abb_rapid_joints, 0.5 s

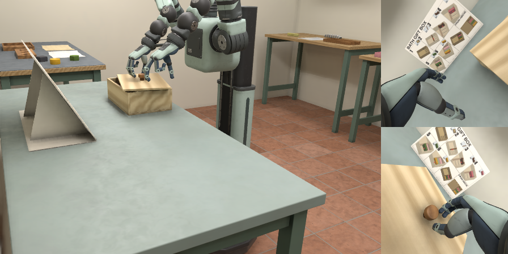R joints 146 -9 62 118 54 -2 32, 412 49 123, 1 1 -100, 100 2 1, 24, tips 12 21 105, 20 58 105, 6 57 105, -8 34 56. L joints 170 1 -29 132 -20 -4 -20, 429 310 165, 0 0 -100, -100 0 0, 76, tips 12 5 104, 20 -84 105, 5 -83 105, -8 -34 56. Torso joints 655. Base. Camera 915 1430 423, -45 -83 -34, -88 47 2
T_ROB_R: MoveAbsJ [145.5,-8.9,62.0,117.6,54.0,-1.8,32.0], vmax, fine, tool0;
T_ROB_R: g_MoveTo 23.7;
T_ROB_R: Set_thumb [12.2,21.3,104.6];
T_ROB_R: Set_index [19.9,57.7,105.1];
T_ROB_R: Set_middle [5.6,57.4,105.2];
T_ROB_R: Set_ring [-8.3,34.0,55.6];
T_ROB_L: MoveAbsJ [169.6,1.0,-29.2,132.0,-20.5,-3.9,-20.2], vmax, fine, tool0;
T_ROB_L: g_MoveTo 76.3;
T_ROB_L: Set_thumb [12.5,5.4,104.5];
T_ROB_L: Set_index [19.6,-83.6,104.9];
T_ROB_L: Set_middle [5.3,-83.4,105.2];
T_ROB_L: Set_ring [-8.5,-33.6,55.6];
Set_torso [655.1];
Set_base [0.0,0.0,0.0];

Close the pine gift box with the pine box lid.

T_ROB_R: MoveAbsJ [146.1,-9.6,63.0,117.4,54.5,-3.4,32.4], vmax, fine, tool0;
T_ROB_R: g_MoveTo 52.2;
T_ROB_R: Set_thumb [12.2,6.8,104.6];
T_ROB_R: Set_index [19.9,71.2,105.2];
T_ROB_R: Set_middle [5.6,71.9,105.3];
T_ROB_R: Set_ring [-8.3,34.0,55.8];
T_ROB_L: Set_thumb [12.5,5.7,103.8];
T_ROB_L: Set_index [19.7,-82.9,104.5];
T_ROB_L: Set_middle [6.1,-84.1,105.2];
T_ROB_L: Set_ring [-8.8,-33.8,55.1];
Set_base [-0.1,0.1,0.0];
